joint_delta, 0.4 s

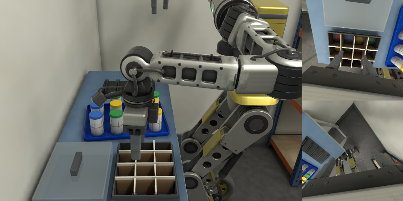R joints 110 73 -82 120 -70 110 -109, 331 -304 267, 0 0 -100, -34 -94 0, 110. L joints 106 104 -106 106 86 -91 4, 291 524 110, 1 1 -100, 2 -100 -1, 56. Torso joints 379. Base. Camera 191 1054 533, 11 -87 -48, -99 -13 1

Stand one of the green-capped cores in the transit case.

R500500500500500499500500 L472396497561524528516500 B500500500
